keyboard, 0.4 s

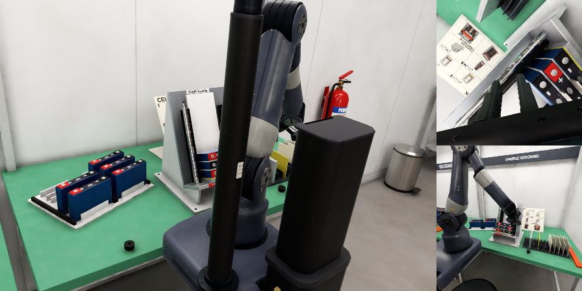R 170 472 1199, -40 65 64, -6 68 -73, 24. Base. Camera 704, 3 40 92, 100 -8 0

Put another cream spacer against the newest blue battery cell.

> d59 f12 w62 k8 e10 j7 x3
